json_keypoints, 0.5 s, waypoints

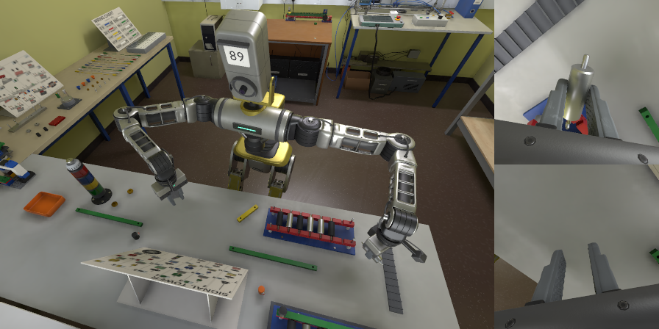R 400 -179 927, 0 0 -100, 92 -40 0, 28. L 330 529 888, 1 1 -100, 76 -65 0, 23. Base. Camera 745 279 1665, -61 -28 -74, -37 93 -4
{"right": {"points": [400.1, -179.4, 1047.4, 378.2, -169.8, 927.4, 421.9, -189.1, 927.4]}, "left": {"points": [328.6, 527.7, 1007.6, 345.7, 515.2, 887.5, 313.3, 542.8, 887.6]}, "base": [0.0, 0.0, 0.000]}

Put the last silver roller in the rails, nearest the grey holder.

{"right": {"points": [400.0, -179.7, 1047.4, 378.1, -170.1, 927.4, 421.9, -189.4, 927.4]}, "left": {"points": [254.2, 442.6, 988.9, 256.1, 432.9, 868.9, 252.8, 452.6, 868.9]}}
